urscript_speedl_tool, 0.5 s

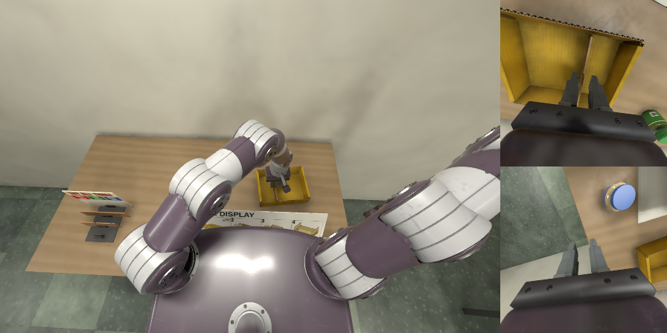R 417 755 187, 0 100 0, -98 0 18, 24. L 109 841 404, 0 100 0, -100 0 -9, 22. Base. Camera 916, 0 86 51, 100 0 0

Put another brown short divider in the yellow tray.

speedl(in_tool([0.000, 0.000, 0.000, 0.00, 0.00, 0.00]), a=5) # right
rq_move(189) # right
speedl(in_tool([-0.008, 0.084, -0.117, 0.00, -0.01, 0.06]), a=5) # left
rq_move(194) # left
set_base([0.000, 0.000, 0.000])
